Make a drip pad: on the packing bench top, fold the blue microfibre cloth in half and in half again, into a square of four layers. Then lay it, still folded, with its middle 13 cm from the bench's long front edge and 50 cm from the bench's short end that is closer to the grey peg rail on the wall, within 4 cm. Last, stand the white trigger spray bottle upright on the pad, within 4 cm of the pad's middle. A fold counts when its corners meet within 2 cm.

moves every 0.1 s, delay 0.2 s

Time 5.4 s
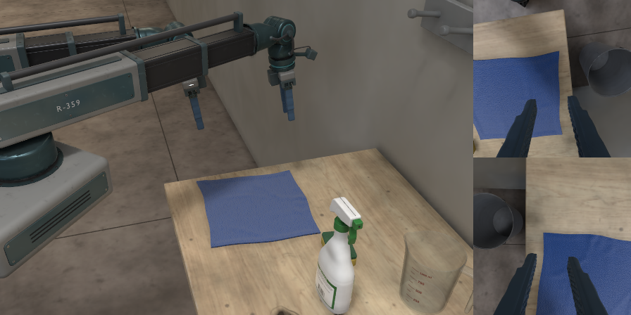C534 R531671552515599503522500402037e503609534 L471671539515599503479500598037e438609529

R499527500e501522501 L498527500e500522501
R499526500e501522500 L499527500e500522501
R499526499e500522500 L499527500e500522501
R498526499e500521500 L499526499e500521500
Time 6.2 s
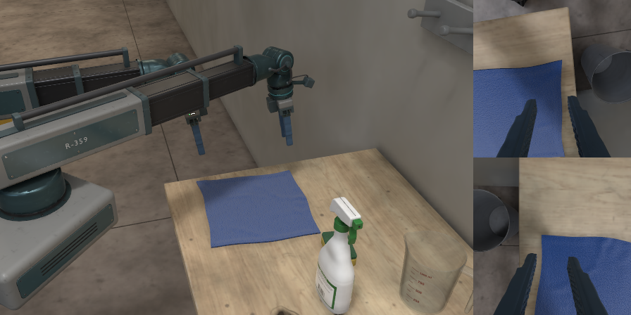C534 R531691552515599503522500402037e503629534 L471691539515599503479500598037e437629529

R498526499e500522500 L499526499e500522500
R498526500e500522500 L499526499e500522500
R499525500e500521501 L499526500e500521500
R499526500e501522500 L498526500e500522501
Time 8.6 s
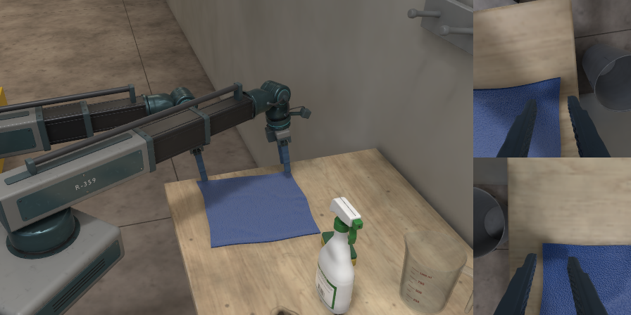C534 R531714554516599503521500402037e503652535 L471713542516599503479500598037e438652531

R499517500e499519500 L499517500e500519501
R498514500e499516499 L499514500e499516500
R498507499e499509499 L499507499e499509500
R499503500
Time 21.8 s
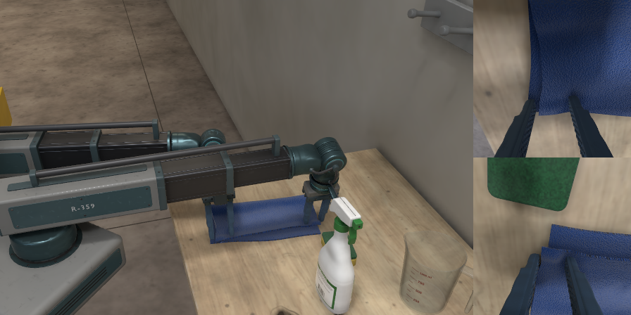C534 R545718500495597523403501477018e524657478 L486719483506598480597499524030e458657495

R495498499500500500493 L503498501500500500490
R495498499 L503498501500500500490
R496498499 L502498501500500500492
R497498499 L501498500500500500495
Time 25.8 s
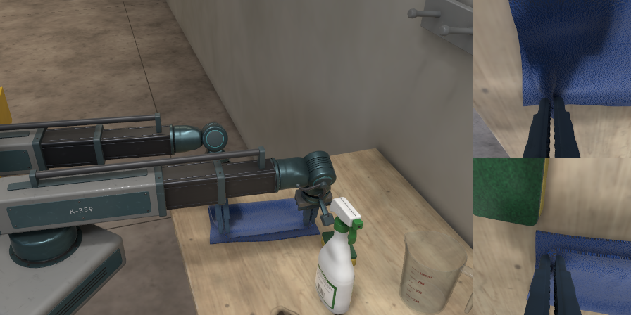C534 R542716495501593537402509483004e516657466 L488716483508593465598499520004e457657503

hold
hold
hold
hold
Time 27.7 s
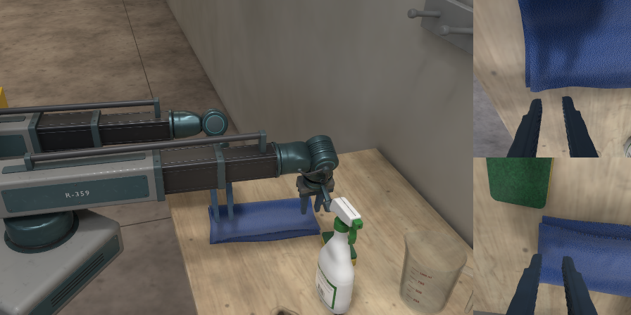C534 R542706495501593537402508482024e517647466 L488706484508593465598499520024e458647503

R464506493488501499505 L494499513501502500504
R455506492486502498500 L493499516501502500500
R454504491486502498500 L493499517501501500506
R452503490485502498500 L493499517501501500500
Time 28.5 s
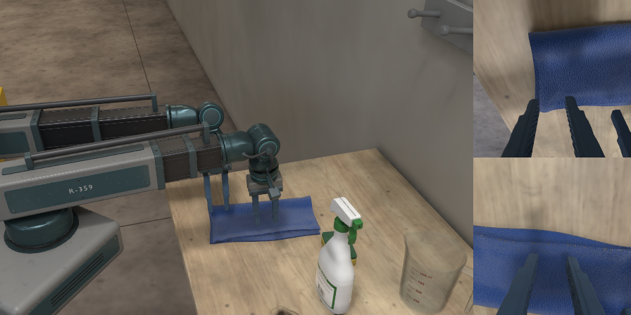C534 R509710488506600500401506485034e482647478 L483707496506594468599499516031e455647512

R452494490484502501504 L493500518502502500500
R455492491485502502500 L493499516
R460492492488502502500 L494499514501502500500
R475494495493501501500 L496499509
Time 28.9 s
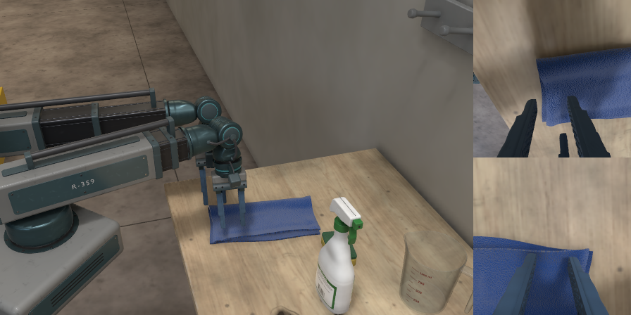C534 R489708483506597476401503487038e464647485 L481707503506595469599498513036e453647518

L498499502501500500503
hold
R500498500500500500500 L499498499500500500500
R499498500
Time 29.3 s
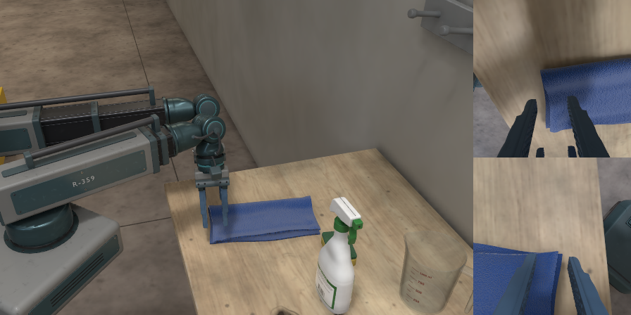C534 R483707481505595470401501488038e459647486 L480707506505595470599499512036e452647519

hold
L499499500
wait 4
L498499499
hold
L498499500
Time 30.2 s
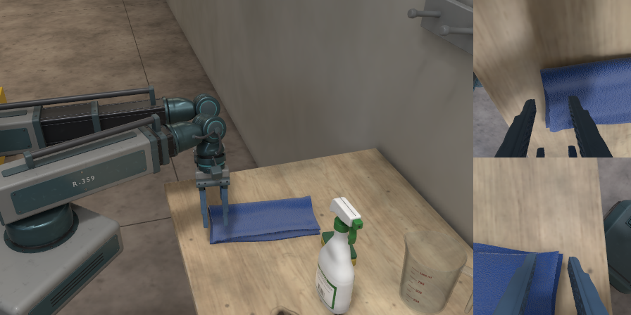C534 R483707481505595470401501488038e459647486 L480707506505595470599499512039e452647519

hold
hold
R497501504503503500500 L500500499501503500500
R496502507505505500500 L501500498502505500500
R497501505
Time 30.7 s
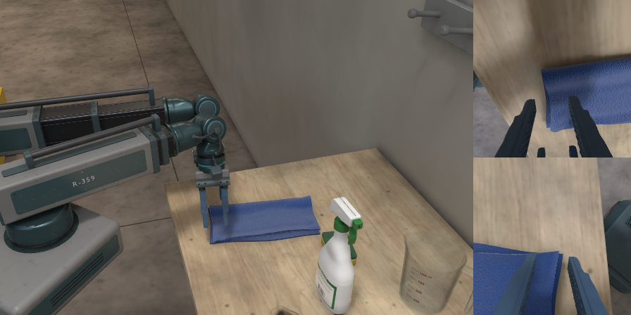C534 R482707482504596471401501490038e459647486 L480707506504595470599499510039e453647519

hold
hold
hold
R499501500 L499501500
R499508500e501509500 L499508500e501509500
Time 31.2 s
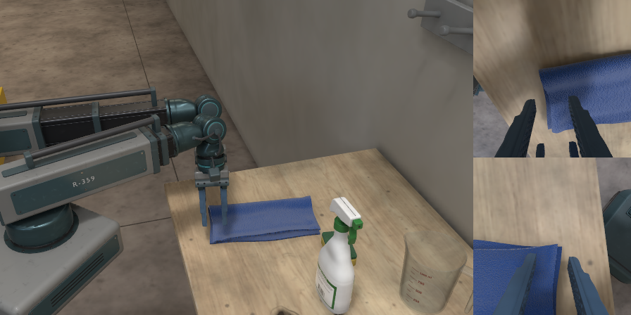C534 R482708483503596474400501492038e459647486 L480708505503596471600499508039e454647518

R499516500e501517499 L499516500e501517500
R499521499e501521499 L499521500e501521499
R499522499e501522499 L499522500e501522499
R499518500e501519500 L499518500e501519500
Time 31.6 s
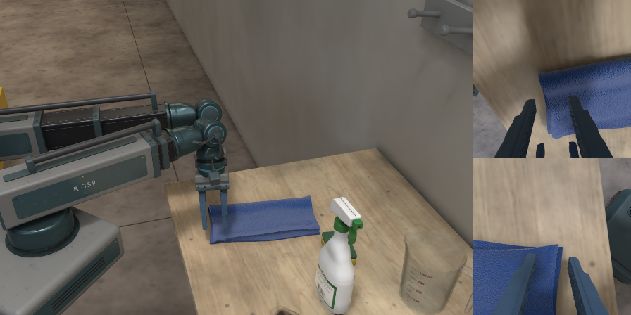C534 R482713483503596474400501492038e459654486 L480713505504596471600499508039e454654518

R499510500e501512500 L499510500e501512500
hold
R499500500
hold
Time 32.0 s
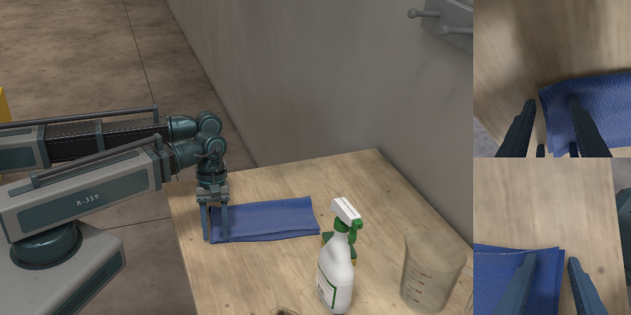C534 R482720483504596474400502493038e459659486 L480719505504596471600498508039e454659518

hold
R499500500500500502488 L500500500500500501487
R500500500
hold
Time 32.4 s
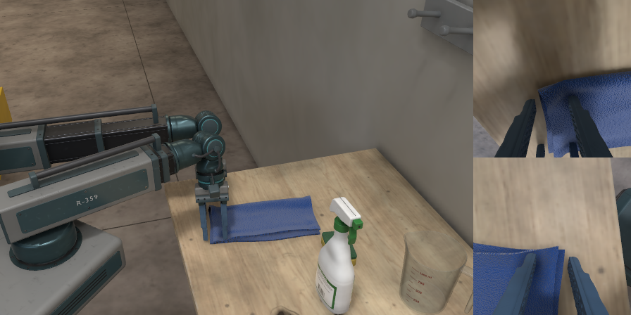C534 R482720483505596474400503493038e459659486 L480719505504596471600498508039e454659518

hold
hold
hold
hold
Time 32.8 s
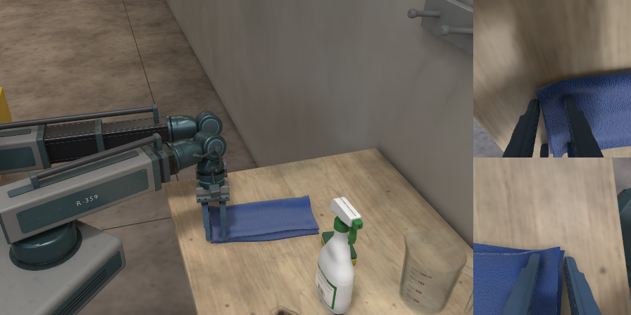C534 R483720483505596474400503493027e459659486 L480719505504596471600498508026e454659518

hold
R497500500501500502490 L499500500500500500490
R498500500 L500500500
R497500500500500503497 L500500500500500501497
hold
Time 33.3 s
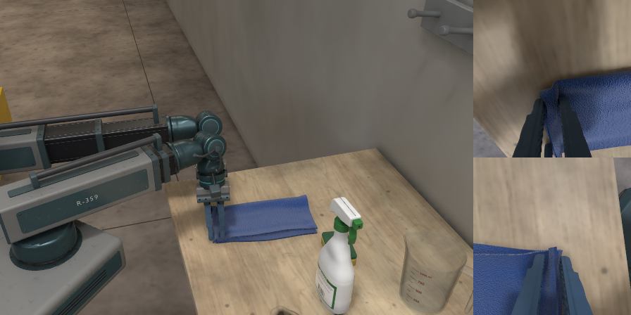C534 R483720483505596474400504493018e459659486 L481719505504596472600498508017e454659518

R497500500500500502492 L499500500500501501493
L500500500
R498500500 L500500501500500500500
hold
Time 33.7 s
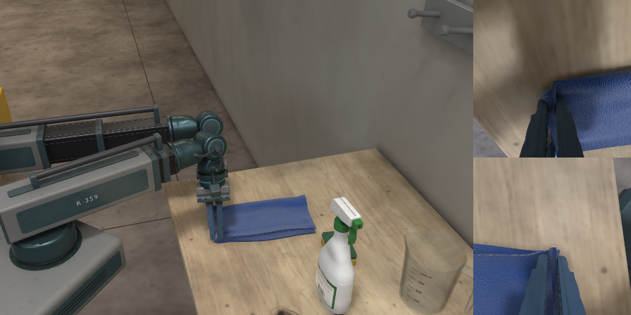C534 R483720483505596474400503493010e459659486 L481719505503596471600499507008e455659518

R498500500501500502495
R499500500501500502495
L501500501
hold
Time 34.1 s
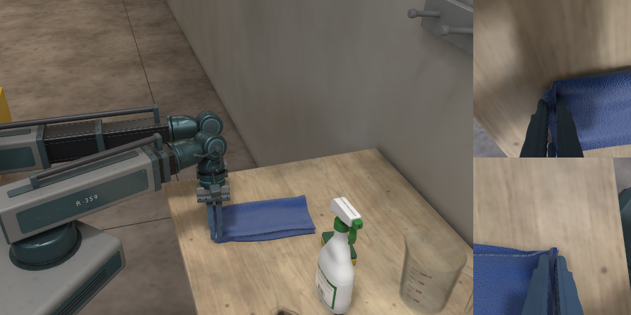C534 R483720483505596474400503493007e460659486 L481719505504596471600498507008e454659518

hold
hold
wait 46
R501497500496499498500 L502497501496500500500
R502493501491499493500 L503493501491500500500
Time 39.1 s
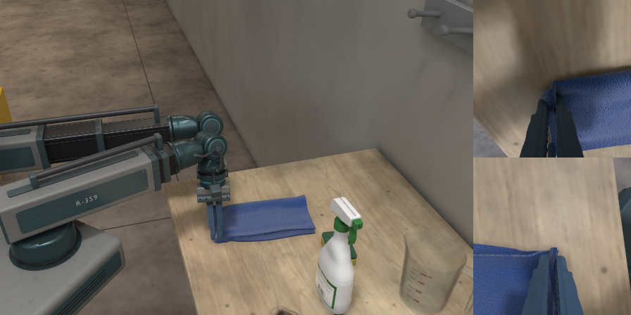C534 R483720483505596474400503493007e460659486 L481719505504596471600498507008e455659518

R505489501489498490500 L505489502488500500500
R508486501490498488500 L507486502486500500500
R511484501490498486500 L510483502485500499500
R514482501491498486500 L513482503485500499500
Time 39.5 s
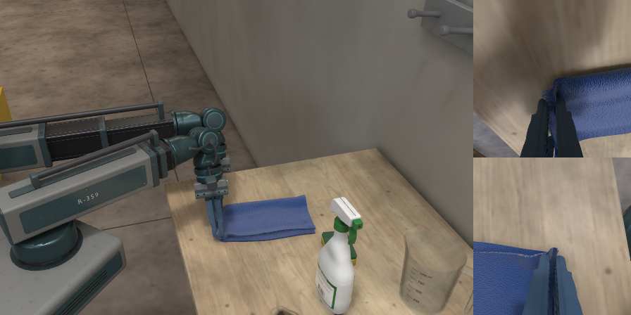C534 R485716484518590461402515489006e455659492 L483716506504589455600500507007e457659527

R518480502490498486500 L516480504485500498500
R522477503490498486500 L521479505486499497500
R529475504490498485500 L527478505486499497500
R536475504490498486500 L534478506486499497500
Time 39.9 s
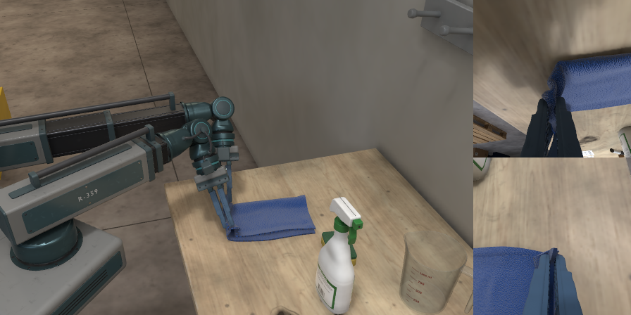C534 R493709486537578450407534483006e452659499 L491708507506577437600498508007e463659539

R542478505492498489500 L540480508489499497500
R546483505494499492500 L543485508492499497500
R548491505498499495500 L545492508496499497500
R548499504501500499500 L544500508501499498500
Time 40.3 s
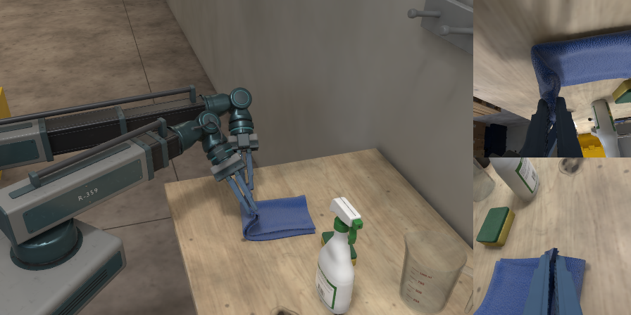C534 R511701489550565444414546477006e462659507 L508701510510565425599495510007e478659548

R545509503505500504500 L542510507508498498500
R540517503508500508500 L537517507513498499500
R530519502510501510500 L527520506515499500500
R520520501510501512500 L518521504517499500500
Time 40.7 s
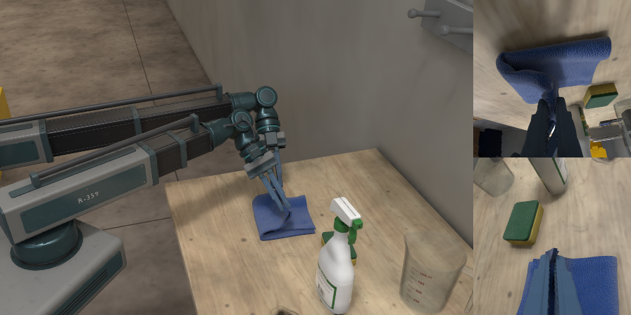C534 R531705492547572448412543480006e482659509 L527705513513572431599492510007e495659548

R511518499510501512500 L510519503517499500500
R504514499509501510500 L504515502515499500500
R501507499505501506500 L501508502509499500500
hold
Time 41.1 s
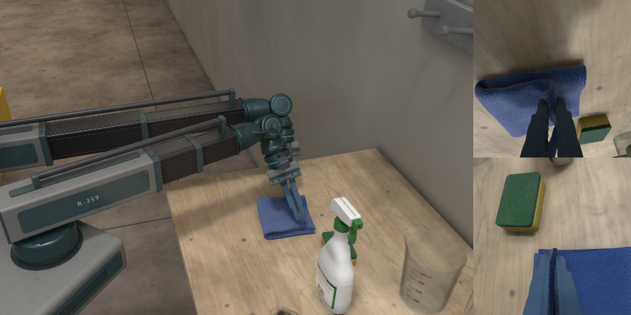C534 R537713493533585459406530486005e496659505 L533713514513585449599491509007e500659539

hold
hold
R498498498500500500519 L498499501501500500517
hold
R499498498
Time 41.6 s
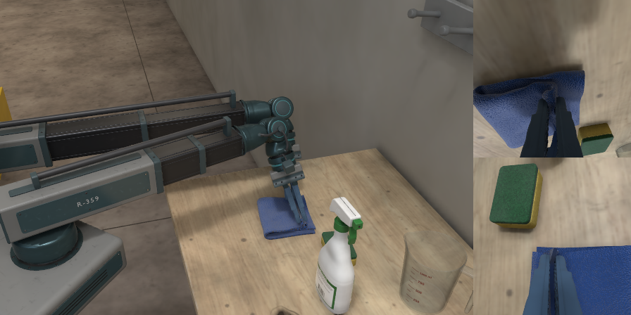C534 R538714493531586460405528486005e497659505 L533714514513586451599491510007e500659538

hold
hold
hold
hold
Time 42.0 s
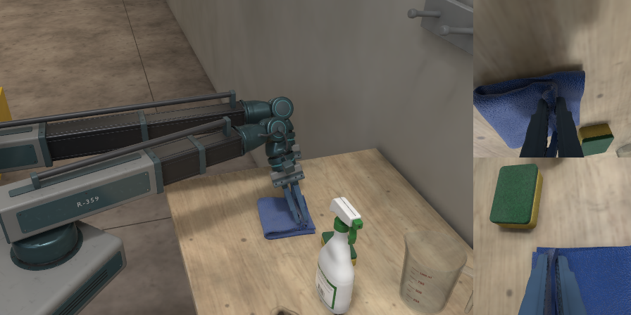C534 R538714493531586460405528486024e497659504 L533714514513587452599491510022e500659539

hold
L499498499
hold
R498498499 L499498498
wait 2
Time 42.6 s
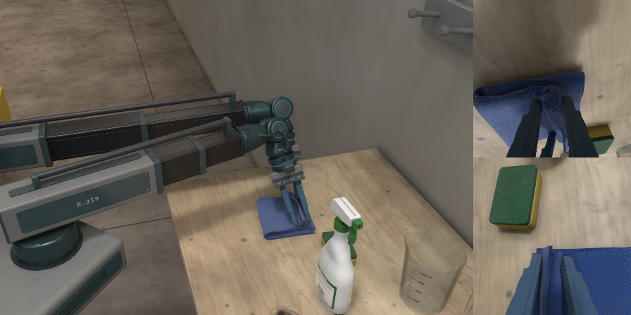C534 R538714493531586460405528486024e497659504 L533714514513587452599491510024e500659538

hold
R499496500 L499496500
R499489499e501491500 L499489500e500491500
R498481499e501483500 L498480500e500483500
R498474500e500479501 L498474499e499479501
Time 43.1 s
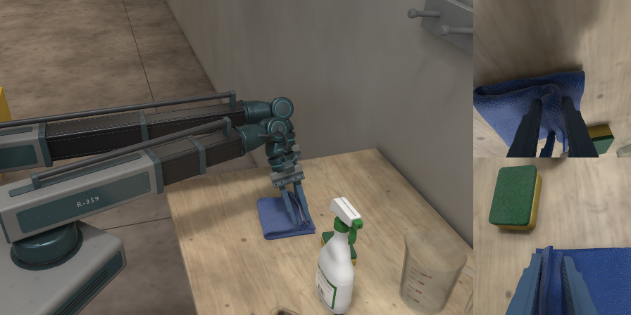C534 R538713493531586460405528486024e497658504 L533713514513587452599491510024e500658538

R498473500e500478502 L498473499e500478501
R499476500e502478501 L499476500e500478500
R499482499e503483499 L499482500e501483499
R499491499e502492500 L499490499e500492499
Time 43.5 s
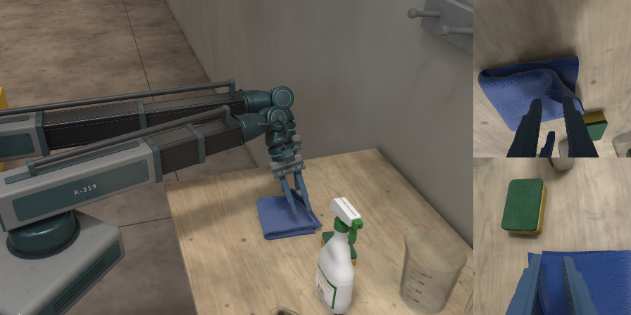C534 R537703492531586460405528486024e496648504 L533704514513587452599491510024e500648538

R499497500e502499501 Le500499499
hold
hold
hold
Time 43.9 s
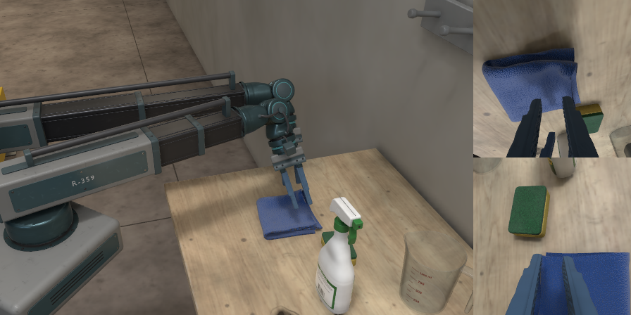C534 R538700492531586460405528486024e497646504 L533701514513587452599491510024e500646538

R502503501503500504500 L502500500502499500503
R506508502507499509504 L505501500503498500505
R509510502508498510500 L507502499504497500500
R508509503509498510506 L507502499504497499508
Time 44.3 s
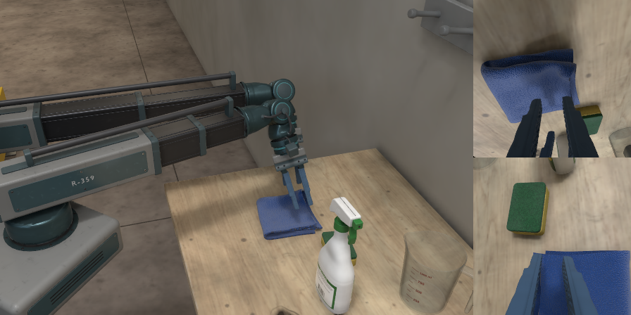C534 R539702493525590464403522487024e501646503 L534701514513588454599491511024e501646537

R507508503509498511500 L506502499504497499500
R508507503509498511503 L507502499504496500503
R509505503509498511500 L507501499504496500500
R508503503509498511500 L507501499504497499503
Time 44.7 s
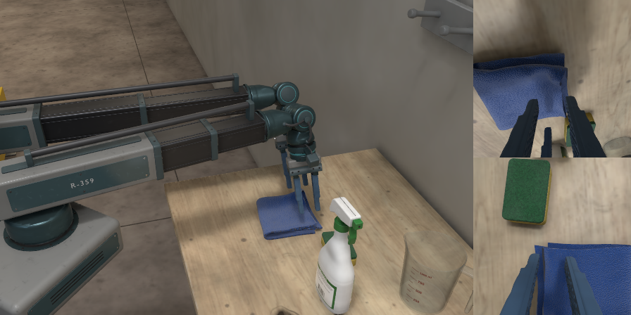C534 R543707495511597477401508486033e514646498 L538703514516591461598490515035e503646533

R507501503509498510500 L506500499504497499500
R507500502508499508500 L505500499503497500500
R504499501505499505500 L503499500
hold
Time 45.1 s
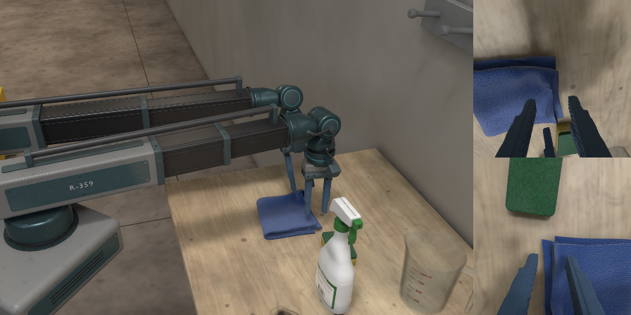C534 R547709496496599490402494484033e526646493 L541704513518593467597488519038e505646530

hold
hold
hold
hold
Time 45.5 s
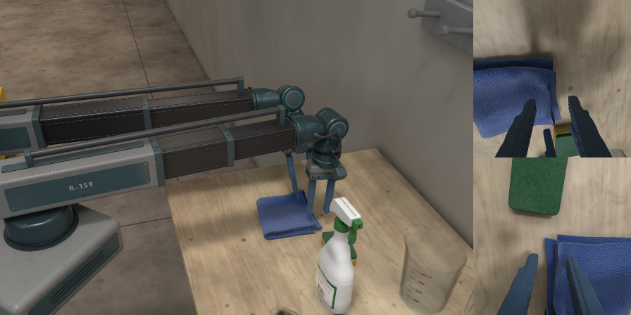C534 R547709496494599491402493483033e527646492 L541704513518593467597488520038e506646530

hold
L498498501
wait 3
R498497499500501505500 L499496498498500499500
R497495499500501511500 L498494497496500499500
R498494500500501513500 L498493497495500499500
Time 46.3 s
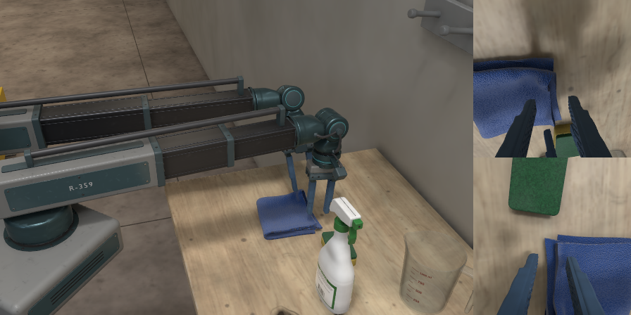C534 R547709496493599491402492483033e529646492 L541704514518593467597488520038e505646530

R498493500500500512500 L498493497495501499500
R498494499500500507500 L498495498497501499500
hold
hold
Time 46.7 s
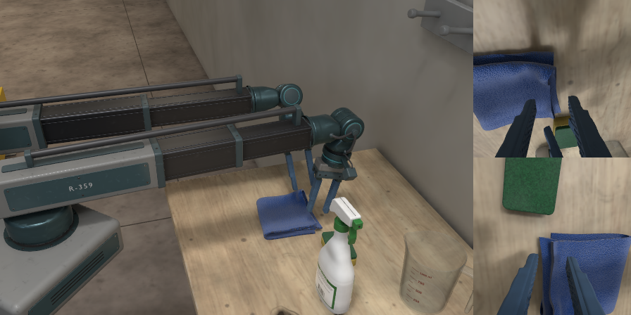C534 R547707496476597491405475484033e539646493 L541703513519590460597488520038e504646533

hold
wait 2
R499500500 L499500500
R499507500e501509500 L499506500e501509501
R499515500e501517499 L499515500e501517500
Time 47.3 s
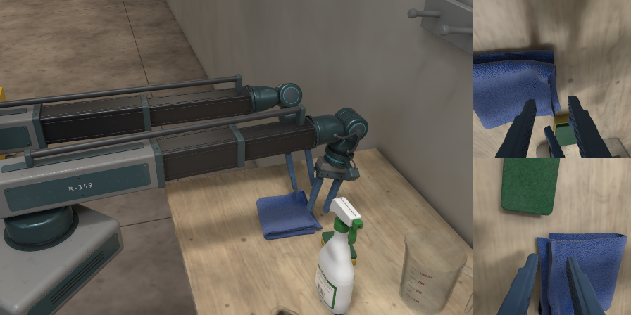C534 R547707496475596491405474484033e539646493 L541702512519590460597488520038e504646533

R499520500e500521499 L499520500e501521499
R499521500e500522499 L499521499e501522499
R498517500e501519499 L498517499e500519500
R498509500e501512499 L498509500e500512500
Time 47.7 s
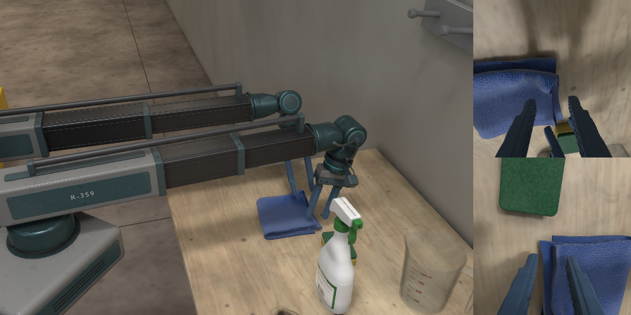C534 R547715496476597491405474484033e539655493 L541710513519590460597488520038e504655533

hold
hold
hold
hold
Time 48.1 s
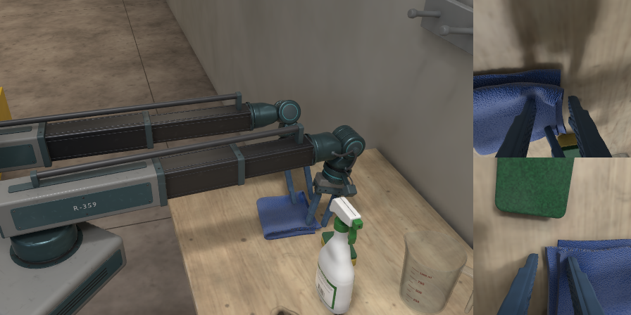C534 R547719496475596491405474484033e539658493 L541714513519589460597488520038e504658533

R497497499500500500491 L498498499500500500486
R496497499500500501482 L496498499500500500477
R495497499500500502500 L495498499
R494497499500500502474 L494498499500500500472
R493496499500500502500 L494497499
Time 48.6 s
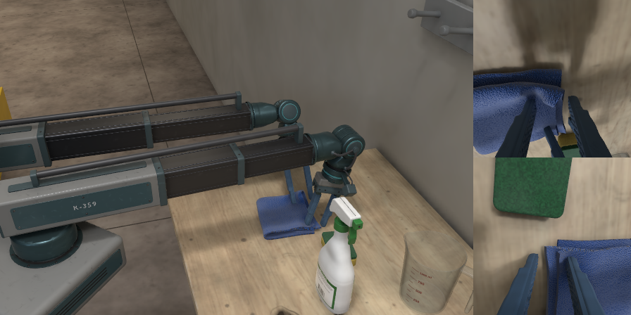C534 R546718496474596491405473484033e539658493 L540714512519590460597488520029e503658533

R494496499500500502473 L494497499
R496497499 L495498499500500500495
R497498499500500501500
R497497499 L498498499
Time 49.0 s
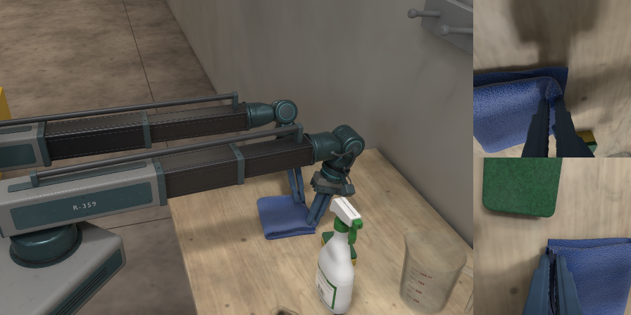C534 R544718496471595490406470484004e538658493 L538714512519590460597488520004e502658532

hold
L498498500
hold
L498497500
R498492500e500495501 L499493500e500495500
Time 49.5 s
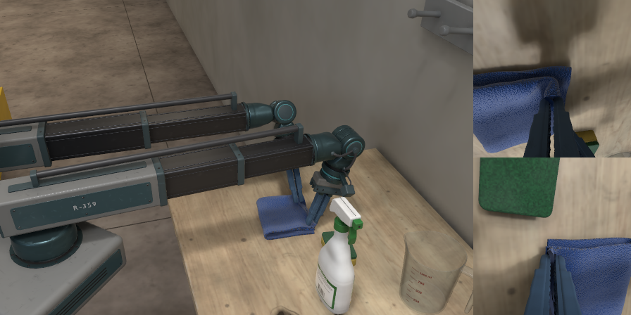C534 R543718495471595491406469484004e538658492 L538714512519589460597488520003e501658532

R498485500e500487501 L499485500e500487500
R499480499e501482500 L499480499e500482499
R499481499e501484500 L498481499e500484499
R499488500e501491500 L499488500e500491500
L499495500
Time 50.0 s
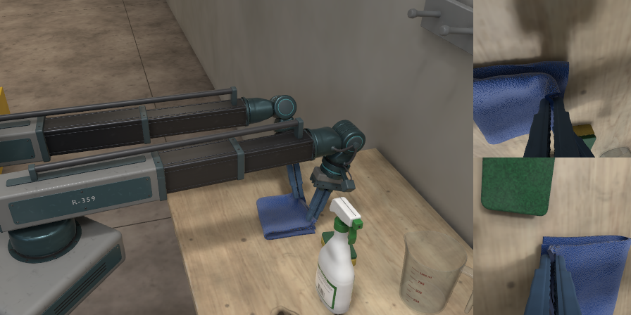C534 R543712495471595490406469484004e538651492 L538709512519589460597488520003e501651532

hold
hold
hold
R495496499505501503500 L495496499499499499500
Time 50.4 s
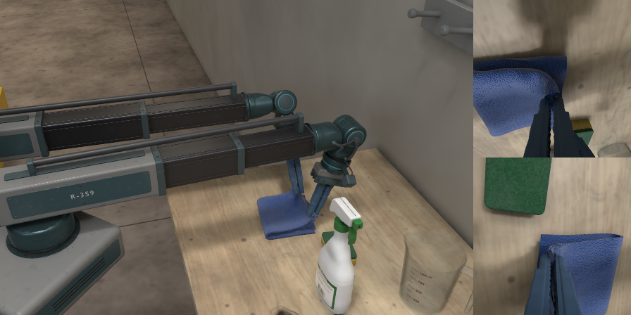C534 R544711495471595490406469484004e538651492 L538707512519589460597488520003e501651532

R491494498511502506500 L492495498497499499500
R489492497515503507500 L490494498497500498500
R488490497516503507500 L489493498496500498500
R486488497517503506500 L487493498496500498500
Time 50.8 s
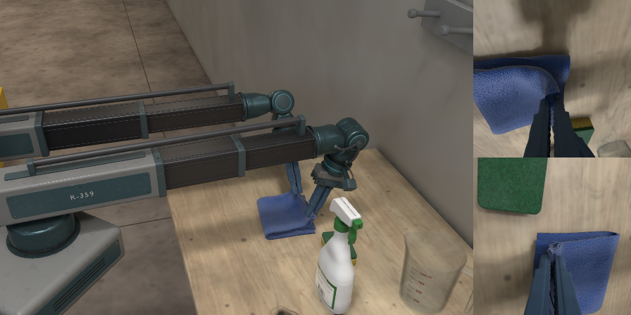C534 R541710495465594501408466483004e539651484 L536706511520588457597488521003e498651533

R486488498516503504500 L487494498497500498500
R495493499511503499500 L496499499501500500500
R506501500505502493500 L506505501506500502500
R511509501497501488500 L511510502511500504500
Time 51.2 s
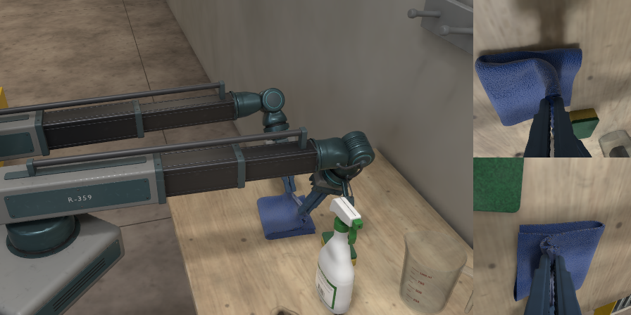C534 R536706494459588524409464479004e537651472 L531705511523586454597486521003e493651534

R509512501491500486500 L509511501513499505500
R505510500489499486500 L505509501512499505500
R503508500489499486500 L502507501511500505500
R501506500489500486500 L500505500510500504500
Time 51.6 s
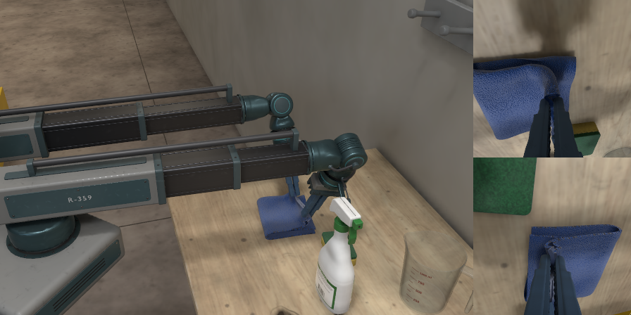C534 R541711495475595519404479481004e531651477 L536709511517593468597489520003e501651526

R500503500491500487500 L500503500509500504500
R499500500495500492500 L499501500506500502500
R499499499498500497500 L499499499502500501500
hold
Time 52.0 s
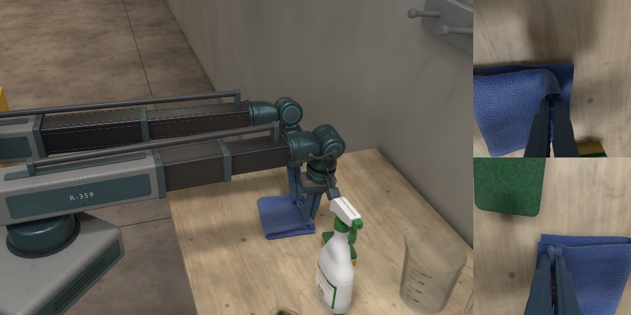C534 R541714495493600506402494482004e521651483 L536712512511597481598492518003e505651520

R499498500
R499498500499500498500
R498498500496500494500 L498496500497500499500
R498498500493500490500 L498493500493500498500
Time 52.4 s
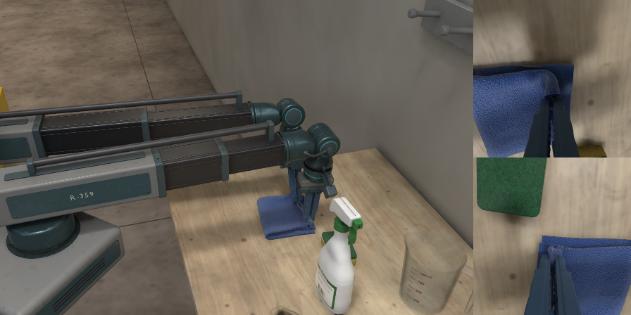C534 R542714495494600505402495482004e521651484 L536712511511598481598493518003e505651520

R497496500492500487500 L497492500490500498500
R497494499491500486500 L497491499490500498500
R497492499490500486500 L497490499490500498500
R496490499490500486500 L496489499490501497500
